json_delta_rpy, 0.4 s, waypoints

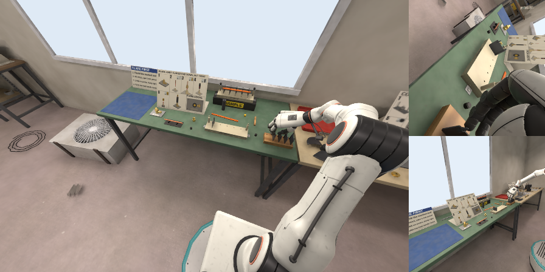R 732 -48 90, 36 2 -93, -5 100 0, 14, tips 21 49 176, 34 84 178, 9 84 178, -14 58 94, -30 56 85. Base. Head 20 48. Camera 16 182 718, 63 23 -75, 34 -94 0

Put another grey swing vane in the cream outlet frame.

{"arm": {"position": {"x": -0.9, "y": 1.9, "z": -12.1}, "rotation": {"roll": 0.0, "pitch": -0.1, "yaw": 0.0}, "thumb": {"thumb_x": 0.1, "thumb_y": -0.7, "thumb_z": 0.0}, "ring": {"ring_x": -0.1, "ring_y": 0.1, "ring_z": 0.2}, "little": {"little_x": 0.4, "little_y": 0.0, "little_z": 0.0}}, "base": {"forward": -0.1, "left": 0.0, "turn_left": 0.0}, "head": {"pan": -0.2, "tilt": 0.0}}
